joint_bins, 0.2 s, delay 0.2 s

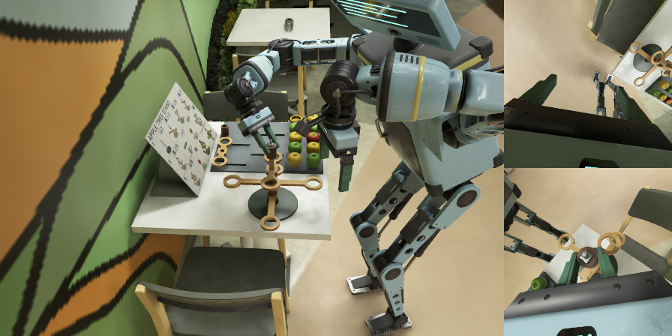R joints 108 29 -87 84 -55 75 -73, 488 -38 980, -36 56 -74, 85 53 -1, 33. L joints 4 132 33 102 129 -88 31, 435 350 1176, 0 0 -100, 0 -100 0, 110. Torso joints 432. Base. Camera 726 1023 1749, -12 -78 -61, -98 20 -5

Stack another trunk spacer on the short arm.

125 127 123 126 128 124 123 52 128 128 128 128 128 128 128 255 128 128 128 128
